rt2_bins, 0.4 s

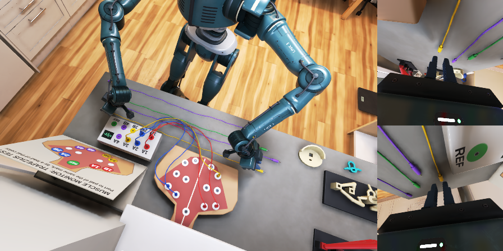R 586 -137 839, 14 -53 -84, 98 21 3, 15. L 410 554 843, -16 63 -76, -96 -28 -4, 15. Base. Camera 747 370 1632, -36 -18 -92, -58 81 6

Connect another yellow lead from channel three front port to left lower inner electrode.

0 128 126 111 120 131 134 221 127 129 108 136 137 121 220 128 128 128
